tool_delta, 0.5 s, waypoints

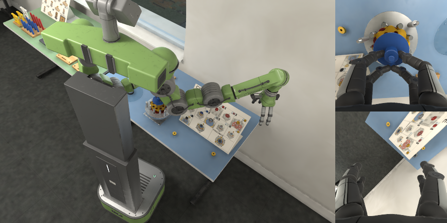R 533 1033 839, 0 100 0, -4 0 100, 126, tips 18 -74 147, 18 74 147, -18 74 147, -18 -74 147. L 1 1295 1165, 0 100 0, -67 0 74, 24, tips 18 20 147, 18 -20 147, -18 -7 142, -18 7 142. Base. Camera 1462, 3 78 63, 100 -4 0

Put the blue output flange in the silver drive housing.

R500500500500500500500r500500500 L500498509501500501485t500488496i501515495m500501500r500499499 B500500500
